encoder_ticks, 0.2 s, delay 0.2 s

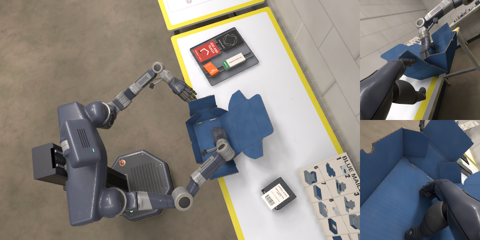R joints 6 74 -61 39 90 -75 -64, 613 9 817, 1 1 -100, 5 100 1, 87, tips 15 -4 124, 21 98 125, 4 97 125, -13 99 122, -28 99 105. L joints 66 42 -45 79 99 -85 -69, 508 280 863, 30 -50 -81, -41 70 -58, 73, tips 16 -43 122, 24 -129 112, 4 -134 117, -15 -129 111, -36 -115 94. Torso joints 466. Base. Camera 468 -375 2353, -1 34 -94, 96 -25 -10
2119,2886,1350,2488,3077,1193,1322,87,15,-4,124,21,98,125,4,97,125,-13,99,122,-28,99,105,2796,2523,1541,2948,3176,1082,1265,73,16,-43,122,24,-129,112,4,-134,117,-15,-129,111,-36,-115,94,466,0,0,2048

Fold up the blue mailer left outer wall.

2107,2887,1340,2470,3068,1190,1325,92,16,-5,124,21,98,125,3,105,126,-13,99,122,-28,99,105,2640,2670,1537,2849,3201,1054,1291,73,16,-44,121,25,-135,106,4,-133,118,-15,-128,112,-36,-115,94,465,0,0,2048
